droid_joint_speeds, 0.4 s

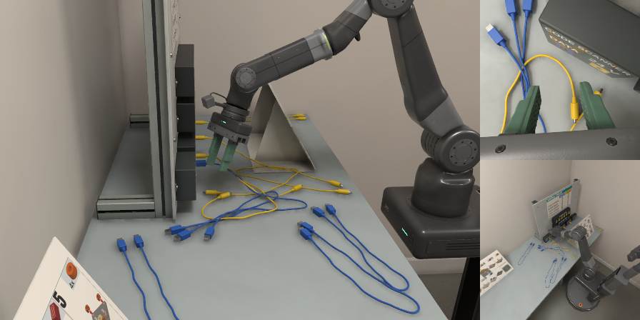R joints -1 39 76 17 47 -43, 665 -9 119, 33 22 -92, 56 -83 1, 42. Torso joints 437. Base. Camera 713 1087 613, -9 -91 -40, -100 9 2

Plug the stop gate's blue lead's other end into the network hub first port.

[-0.28, 0.17, -0.28, 0.14, 0.39, -0.83, 0.62, 0.000, 0.000, 0.000, 0.000]
